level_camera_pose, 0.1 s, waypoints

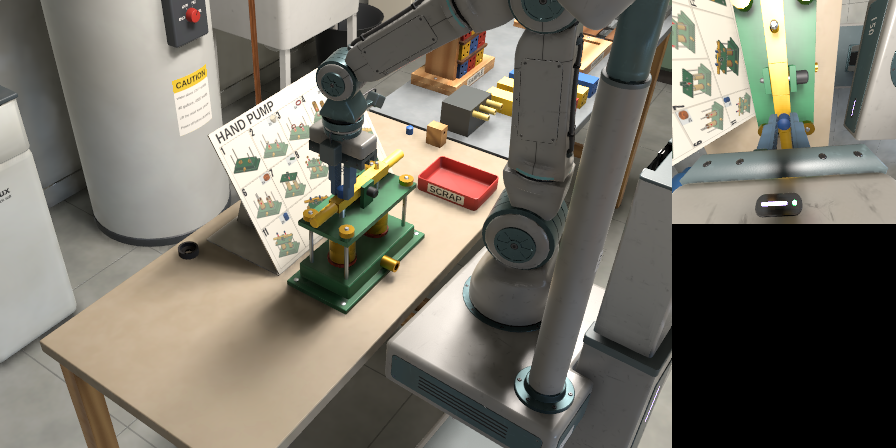R 11 760 1077, 0 100 1, 81 0 -59, 17. Base. Camera 965, 0 61 79, 100 0 0
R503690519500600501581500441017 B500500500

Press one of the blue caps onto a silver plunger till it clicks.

R503689519500600500581500441000
